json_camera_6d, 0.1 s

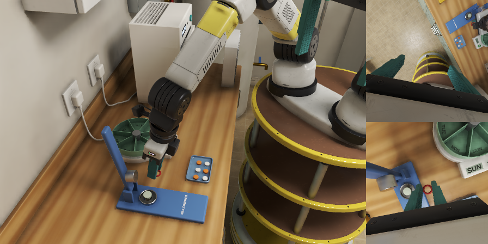R -78 132 862, -19 71 68, 35 -60 72, 24. L 245 -101 511, 1 77 64, -55 -53 64, 110. Camera 716, -1 -77 -64
{"right": {"position": [-0.078, 0.132, 0.862], "rotation": [-0.919, -0.372, 0.130, 0.346, -0.603, 0.719], "gripper": 0.024}, "left": {"position": [0.245, -0.101, 0.511], "rotation": [-0.833, 0.359, -0.421, -0.553, -0.529, 0.643], "gripper": 0.110}}

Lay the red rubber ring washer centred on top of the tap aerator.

{"right": {"position": [-0.092, 0.162, 0.835], "rotation": [-0.948, -0.316, 0.038, 0.238, -0.621, 0.747], "gripper": 0.016}, "left": {"position": [0.245, -0.101, 0.511], "rotation": [-0.833, 0.359, -0.421, -0.553, -0.529, 0.643], "gripper": 0.110}}
